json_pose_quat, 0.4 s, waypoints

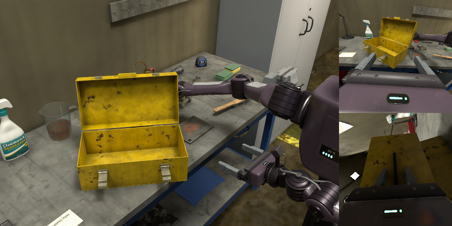R 280 -816 208, 99 -8 15, 16 20 -97, 48. L 329 -258 248, -5 -99 -14, -100 5 0, 110. Camera 1019 106 904, -61 -57 -55, -68 73 0
{"right": {"position": [0.280, -0.816, 0.208], "rotation": [0.571, -0.387, 0.525, -0.499], "gripper": 0.048}, "left": {"position": [0.329, -0.258, 0.248], "rotation": [0.476, 0.518, -0.548, 0.453], "gripper": 0.110}}

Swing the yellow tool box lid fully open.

{"right": {"position": [0.270, -0.816, 0.206], "rotation": [0.566, -0.388, 0.526, -0.502], "gripper": 0.049}, "left": {"position": [0.329, -0.259, 0.247], "rotation": [0.476, 0.520, -0.546, 0.452]}}
